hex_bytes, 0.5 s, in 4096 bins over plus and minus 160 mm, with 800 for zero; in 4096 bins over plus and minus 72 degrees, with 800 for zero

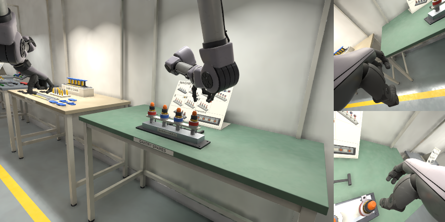R 178 153 934, 0 100 1, 99 0 13, 48, tips 15 16 124, 23 78 125, 5 80 125, -11 40 65, -27 38 59. L -599 169 934, 0 100 0, -35 0 -94, 26, tips 16 -18 109, 23 -75 110, 5 -43 74, -11 -40 66, -27 -38 59. Base. Camera 1235, 1 23 97, 100 -5 0

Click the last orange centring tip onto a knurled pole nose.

469A1C69580080080044E8017AC80380784F80280084E80280280080E800800800800800800800800800B9C800800800800800800800800800800800800800800800800800800
